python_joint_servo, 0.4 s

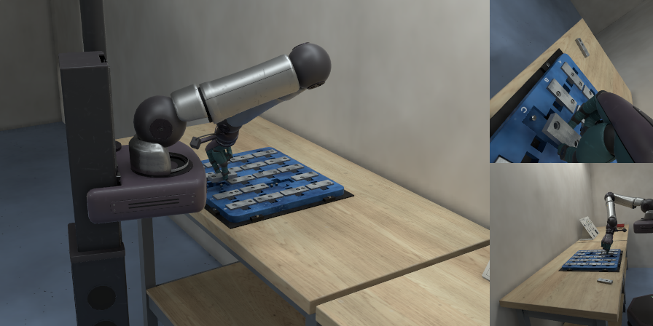R joints 6 71 61 124 -129 25 35, 282 351 55, 23 6 -97, -26 97 0, 12, tips 16 27 124, 15 65 125, 6 43 71, -10 40 64, -19 34 62. Torso joints 761. Base. Camera -138 -1435 810, 25 90 -37, 96 -26 0
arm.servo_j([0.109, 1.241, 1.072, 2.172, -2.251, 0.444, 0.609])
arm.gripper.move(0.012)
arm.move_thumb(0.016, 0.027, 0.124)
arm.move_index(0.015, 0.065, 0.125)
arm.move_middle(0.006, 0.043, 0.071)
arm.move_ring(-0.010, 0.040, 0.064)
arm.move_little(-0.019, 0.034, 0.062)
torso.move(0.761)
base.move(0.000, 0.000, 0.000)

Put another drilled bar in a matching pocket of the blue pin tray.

arm.servo_j([0.118, 1.329, 1.093, 2.226, -2.357, 0.548, 0.664])
arm.gripper.move(0.000)
arm.move_thumb(0.020, 0.062, 0.108)
arm.move_index(0.022, 0.028, 0.107)
arm.move_ring(-0.010, 0.040, 0.063)
arm.move_little(-0.018, 0.034, 0.063)
